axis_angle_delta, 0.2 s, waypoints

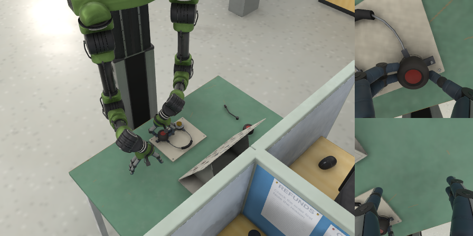R 474 -237 942, 0 0 -100, -20 -98 0, 126, tips 0 -75 145, 12 74 147, -12 74 146. L 313 -52 883, 3 0 -100, -33 -94 -1, 51, tips 0 34 134, 12 -33 134, -12 -34 133. Base. Camera 1346 -614 2307, -57 36 -74, 53 85 0

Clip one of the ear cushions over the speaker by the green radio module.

right position: 0.1 -0.1 0.0; thumb: 0.0 0.0 0.1; index: 0.0 0.0 0.0; middle: 0.0 0.0 0.0
left position: 0.0 -0.1 -1.0; rotation: -0.89 0.34 0.29 0.1; gripper: 3.6; thumb: 0.0 -1.7 -0.6; index: 0.0 1.2 -0.3; middle: 0.0 1.4 -0.4
base: 0.0 0.0 0.0
